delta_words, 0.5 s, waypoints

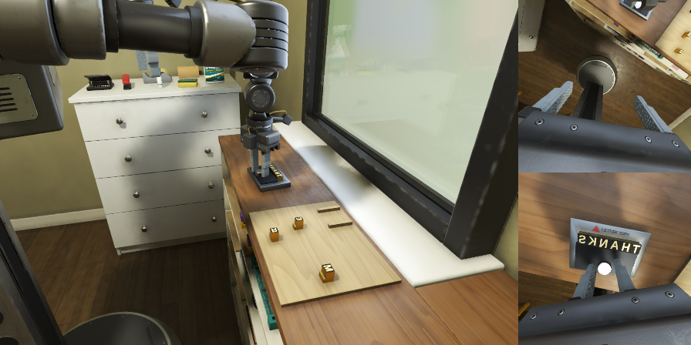R -3 387 781, 0 100 1, 66 0 -75, 33. L -248 101 721, 0 100 0, 50 0 -87, 110. Camera 424, -1 45 89, 100 2 0

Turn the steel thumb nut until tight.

R left 1 up 1 near 2 ccw 44 L right 0
